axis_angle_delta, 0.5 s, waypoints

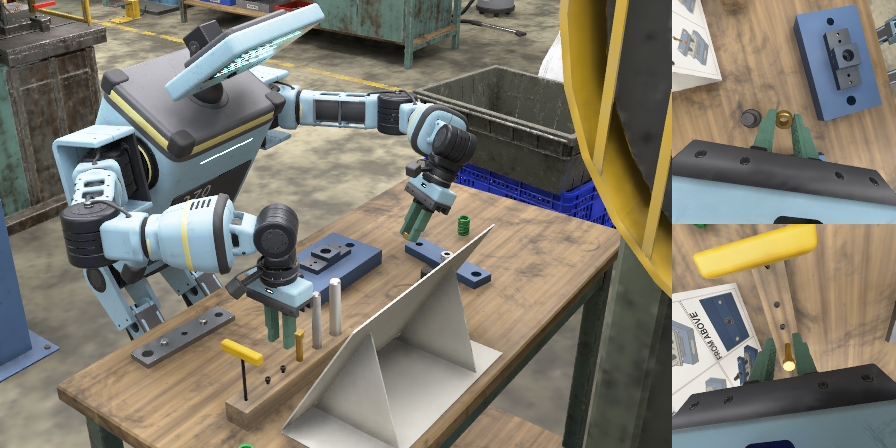R 578 -337 113, 0 0 -100, -100 6 0, 24. L 575 109 120, -24 -41 -88, -87 50 0, 22. Base. Camera 1330 -1248 940, -51 73 -46, 82 57 -1

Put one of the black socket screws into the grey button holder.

right position: 0.2 -0.1 -5.6; rotation: -0.51 -0.82 -0.26 0.4; gripper: 2.2
left position: 0.0 0.0 0.0; gripper: 0.0
base: 0.0 0.0 0.0
